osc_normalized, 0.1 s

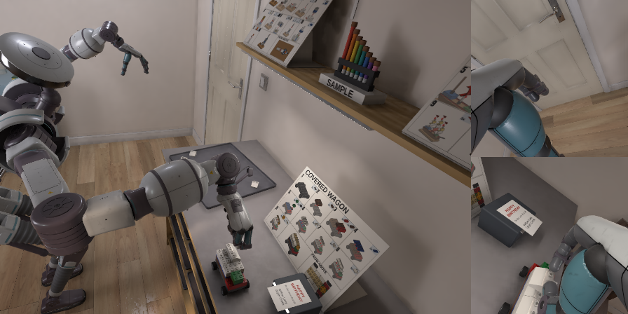R 641 -772 152, -1 -3 -100, -8 -100 3, 7, tips 24 38 133, 26 77 135, 9 55 79. L 600 481 329, 0 0 -100, -98 -18 0, 119, tips 21 14 152, 30 -130 154, 6 -130 154. Camera 269 -1279 866, 46 71 -53, 87 -47 11

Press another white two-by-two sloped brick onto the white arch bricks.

[-0.028, -0.064, -0.037, 0.000, 0.000, 0.000, 1.00, 0.000, 0.000, 0.000, 0.000, 0.000, 0.000, 0.000, 0.000, 0.000, 0.000, 0.000, 0.000, 0.000, 0.000, 0.000, -1.00, 0.000, 0.000, 0.000, 0.000, 0.000, 0.000, 0.000, 0.000, 0.000]
